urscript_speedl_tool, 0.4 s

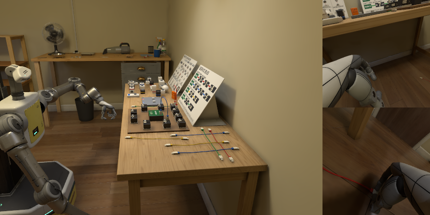R -315 1282 891, 0 100 1, 14 1 -99, 0, tips 18 39 122, 19 62 123, 7 47 71, -11 45 63. L -382 674 1547, 5 91 -42, -99 0 -12, 16, tips 16 -28 122, 18 -74 123, 7 -47 80, -11 -43 71. Base. Camera 1285, 0 35 94, 100 -1 0

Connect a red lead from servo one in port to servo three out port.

speedl(in_tool([0.002, -0.001, -0.038, 0.00, 0.00, 0.00]), a=5) # right
rq_move(254) # right
set_thumb([0.000, 0.000, 0.000]) # right
set_index([0.000, 0.000, 0.000]) # right
set_middle([0.000, 0.003, -0.005]) # right
set_ring([0.000, 0.003, -0.005]) # right
speedl(in_tool([0.000, 0.000, 0.000, 0.00, 0.00, 0.00]), a=5) # left
rq_move(215) # left
set_thumb([0.000, 0.000, 0.000]) # left
set_index([0.000, 0.000, 0.000]) # left
set_middle([0.000, 0.000, 0.000]) # left
set_ring([0.000, 0.000, 0.000]) # left
set_base([0.000, 0.000, 0.000])
